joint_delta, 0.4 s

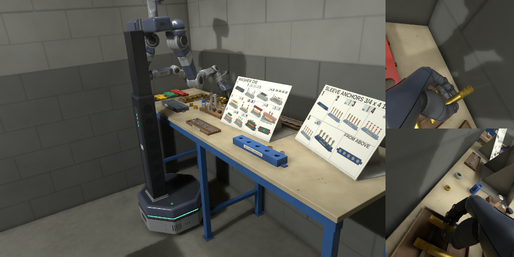R joints -23 31 -11 58 -30 -99 118, 512 -103 44, 13 1 -99, 8 -100 0, 10, tips 15 33 124, 24 59 125, 6 59 125, -10 42 57, -22 41 51. L joints -20 -22 24 112 2 -37 102, 460 241 142, 74 -53 -42, -37 -84 40, 10, tips 16 -31 125, 23 -56 126, 6 -55 126, -10 -43 56, -22 -42 51. Torso joints 744. Base. Camera -663 -1770 595, 42 83 -35, 87 -48 -8

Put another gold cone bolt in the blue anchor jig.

R511471499623490467471490t502513496i499493498m500493497r500502499l500500500 L500499500501500500500490t503485496i498509497m500506497r500500499l501501501 B500500500
